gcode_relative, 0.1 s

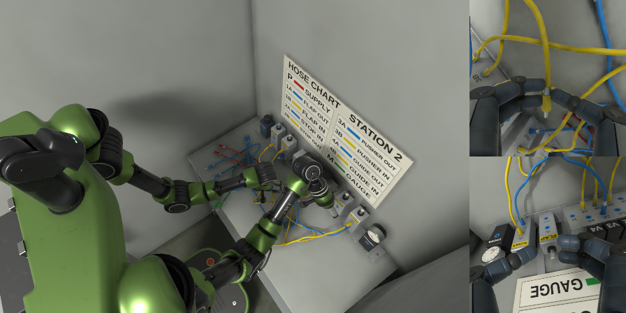R 643 -149 227, 33 0 -94, 16 99 5, 23, tips 0 -21 129, 12 20 130, -12 20 131. L 560 66 68, 43 -11 -90, -70 58 -41, 6, tips 0 11 128, 12 -11 131, -12 -12 130. Base. Camera 212 -380 1277, 22 48 -85, 83 -54 -10

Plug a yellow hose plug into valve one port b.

T1 G91 G1 X0.0 Y0.0 Z0.0 A0.0 B0.0 C0.0 S23.3
T2 G91 G1 X0.0 Y0.0 Z0.0 A0.0 B0.0 C0.0 S0.0
